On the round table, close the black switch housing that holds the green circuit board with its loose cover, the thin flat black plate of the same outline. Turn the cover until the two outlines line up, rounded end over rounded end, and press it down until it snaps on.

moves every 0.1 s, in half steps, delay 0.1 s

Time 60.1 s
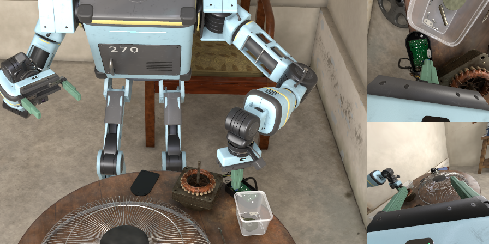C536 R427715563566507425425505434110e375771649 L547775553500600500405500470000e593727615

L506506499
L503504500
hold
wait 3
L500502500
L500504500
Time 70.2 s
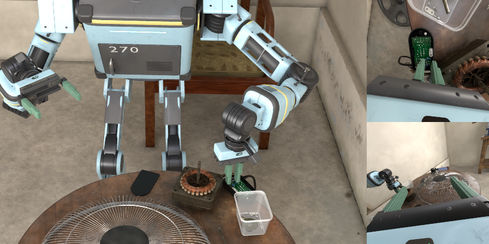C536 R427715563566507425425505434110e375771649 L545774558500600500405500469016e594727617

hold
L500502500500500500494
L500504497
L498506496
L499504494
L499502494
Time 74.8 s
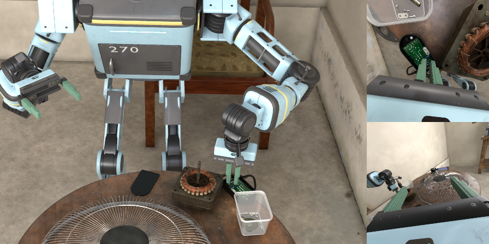C536 R427715563566507425425505434110e375771649 L545776559500600500402500521010e595726617

L500506500
L500506500
L500506500
L502506501
L502506501
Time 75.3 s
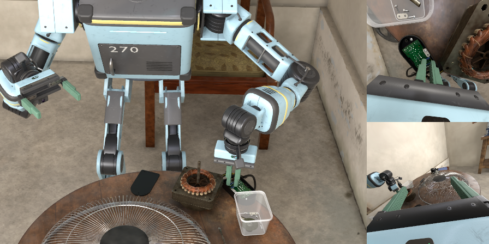C536 R427715563566507425425505434110e375771649 L545777558500600500402500521010e594727617

L502508501
L500500500
hold
hold
hold
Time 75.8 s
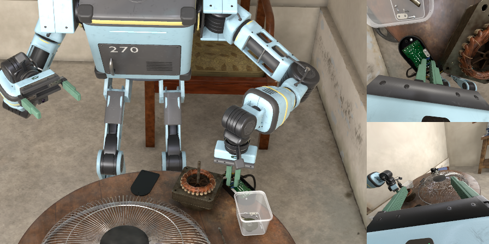C536 R427715563566507425425505434110e375771649 L545777558500600500402500521010e594727617

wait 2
L502502501
hold
L500502500500502500500
L500504497500504500500
L500504497500506500500
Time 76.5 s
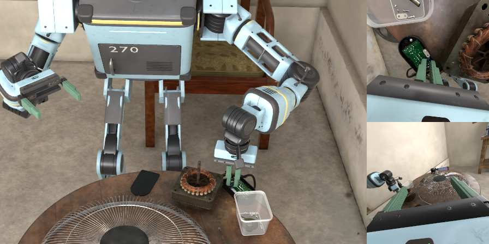C536 R427715563566507425425505434110e375771649 L545777558500600500403500523010e594727617

L498502496500506500500
L498502496500506500500
L498502493500508500500
L498504493500508500500
L498504496498506499500
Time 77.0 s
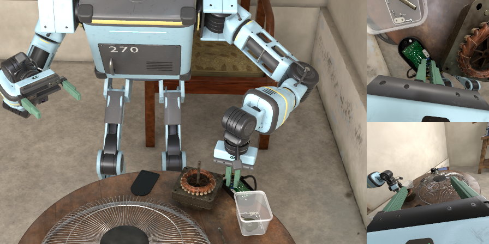C536 R427715563566507425425505434110e375771649 L544777557500600500404500529010e594727617

L500502497498504499500
hold
L500502497500502500500
L498498499
L500496500
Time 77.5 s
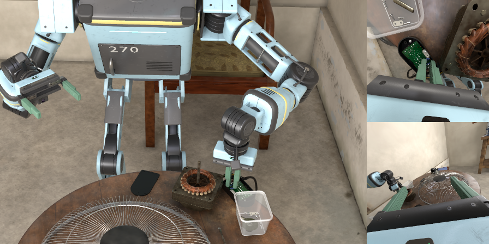C536 R427715563566507425425505434110e375771649 L544777557500600500405500531010e594727616

L500492500
L500488500
L500486500
L501486498
L501486498
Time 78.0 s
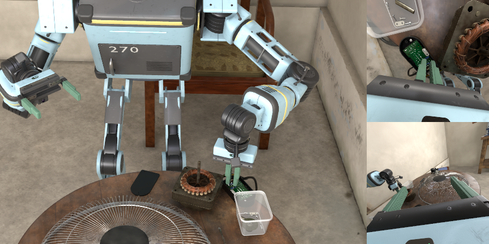C536 R427715563566507425425505434110e375771649 L544775557500600500405500531010e594726616

L500488500
L500490500
L500494500
L500496500
hold
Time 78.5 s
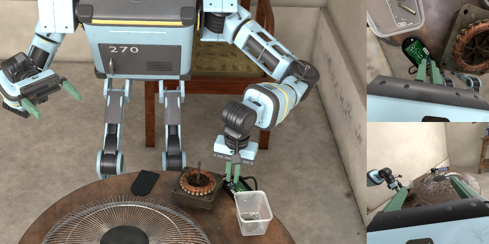C536 R427715563566507425425505434110e375771649 L544772557500600500405500531010e594725616

hold
hold
L497480503
L492458506
L480442512496500502500
L463438519492500504540
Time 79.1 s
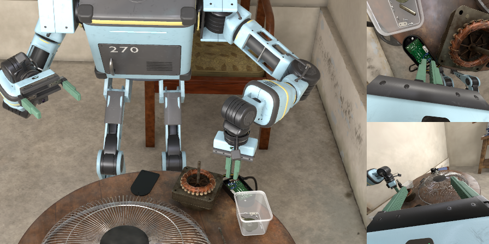C536 R427715563566507425425505434110e375771649 L544768557500600499405500531010e594723615

L443442528486500504540
L422448534482500506540
L407460534481502507540
L398474529482502509536
L395488520484500507500
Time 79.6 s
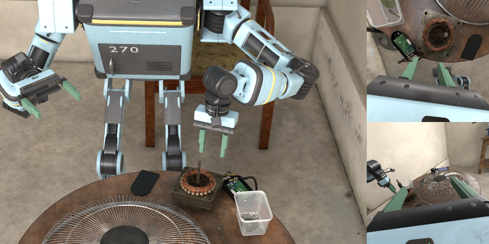C536 R427715563566507425425505434110e375771649 L524753565495599484405500532063e589722610

L392500511482500506500
L392514501482502506500
L396526491481502507500
L403542482481500507500e438528477
L413556477481500507500
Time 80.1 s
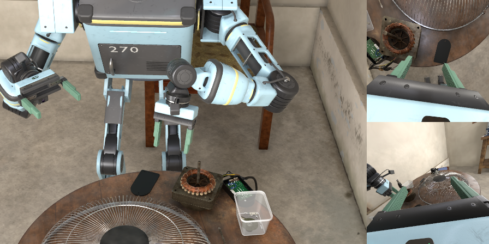C536 R427715563566507425425505434110e375771649 L496756566489594468405500533078e571729601

L431562476484502507500
L453560479488502505500
L472550484
L485538490
L492524494
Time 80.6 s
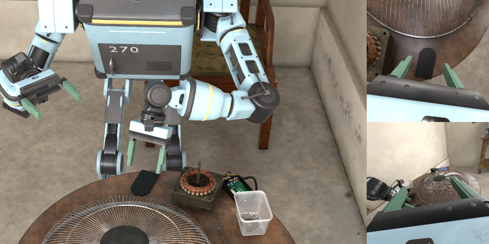C536 R427715563566507425425505434110e375771649 L481770561485590458406500533078e563736601

L497512497
hold
L500502500
hold
hold
hold
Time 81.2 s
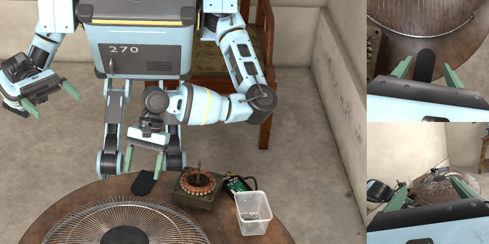C536 R427715563566507425425505434110e375771649 L480773560485589458406500533078e563737601

L501504498
L501508496
L501510496498498499500
L501508496
L501510496
L501510496
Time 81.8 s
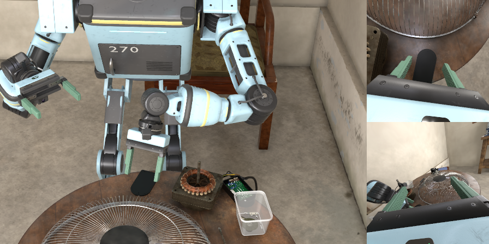C536 R427715563566507425425505434110e375771649 L481774559485589457405500533078e563738602

L501510496499500502500
L501510496
L501510498
L500510500
L500510500
